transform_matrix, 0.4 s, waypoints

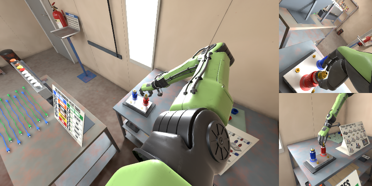R 377 -503 990, 6 -13 -99, 95 32 1, 32, tips 15 23 124, 24 70 126, 7 70 125, -10 40 66. Base. Head -52 50. Camera 97 -61 1633, 39 -51 -77, -79 -61 0
matrix: -0.314 0.948 0.056 0.377 0.939 0.319 -0.127 -0.503 -0.138 0.013 -0.990 0.990; gripper: 0.032; thumb: 0.015 0.023 0.124; index: 0.024 0.070 0.126; middle: 0.007 0.070 0.125; ring: -0.010 0.040 0.066
base: 0.000 0.000 0.000
head: -0.909 0.873

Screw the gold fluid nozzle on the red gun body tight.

matrix: -0.312 0.949 0.055 0.376 0.940 0.316 -0.126 -0.503 -0.137 0.012 -0.991 0.990; gripper: 0.021; thumb: 0.015 0.029 0.124; index: 0.024 0.063 0.126; middle: 0.007 0.065 0.125; ring: -0.010 0.040 0.065
base: 0.000 0.000 0.001
